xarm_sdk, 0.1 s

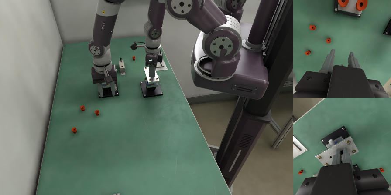R 330 17 935, 0 0 -100, -18 98 0, 8. L 464 220 947, 0 0 -100, -86 -51 0, 40. Base. Camera 74 808 1554, 25 -69 -68, -94 -34 -1
right.set_servo_cartesian([330.3, 17.2, 935.2, -179.9, -0.1, -169.4])
right.set_gripper_position(75)
left.set_servo_cartesian([464.4, 219.7, 946.6, -179.8, -0.1, -59.6])
left.set_gripper_position(359)
base.move(0.0, 0.0, 0.0)

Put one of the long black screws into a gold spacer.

right.set_servo_cartesian([330.4, 17.5, 933.4, -179.9, -0.1, -169.5])
right.set_gripper_position(0)
left.set_servo_cartesian([464.3, 219.6, 946.7, -179.8, -0.1, -59.6])
base.move(0.1, -0.1, 0.0)
